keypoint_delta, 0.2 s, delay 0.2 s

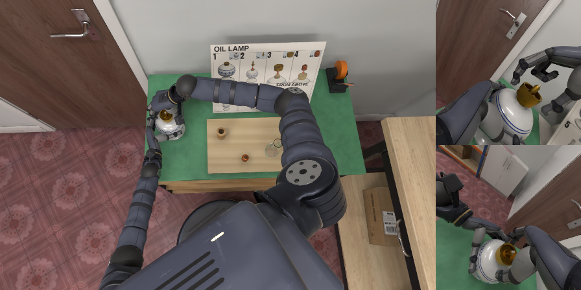R -193 879 384, 2 100 0, -100 1 6, 65, tips 15 7 124, 24 86 125, 6 86 125, -10 40 66, -21 39 59. L -199 946 382, 62 26 74, 76 0 -65, 96, tips 16 19 119, 22 -105 123, 4 -108 124, -12 -106 122, -28 -104 103. Base. Camera 1753, 0 96 29, 100 0 0

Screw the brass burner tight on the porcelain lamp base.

R499499502479501553520500446t500500500i500500500m500500500r500500500l500500500 L500501500497500504503499498t499493502i499509502m500500500r500500500l500499499 B500500500
